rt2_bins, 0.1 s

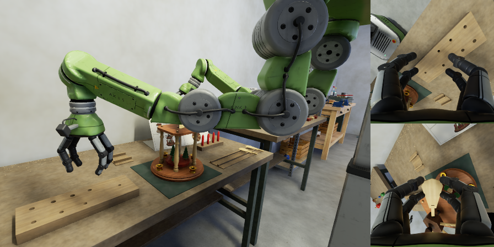R 612 42 1013, 28 43 -86, -44 -74 -51, 30, tips 19 -23 146, 18 23 146, -18 24 146, -18 -24 147. L 431 505 920, 0 -1 -100, 74 67 -1, 63, tips 19 39 146, 18 -39 147, -18 -39 147, -18 38 146. Base. Camera -91 635 1160, 71 -67 -22, -68 -74 5

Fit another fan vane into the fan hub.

0 127 129 128 128 128 128 224 128 128 128 128 128 128 128 128 128 128 128 128 128 128 128 128 128 128 129 128 128 128 128 128 128 128 128 128 128 128 128 128 128 128
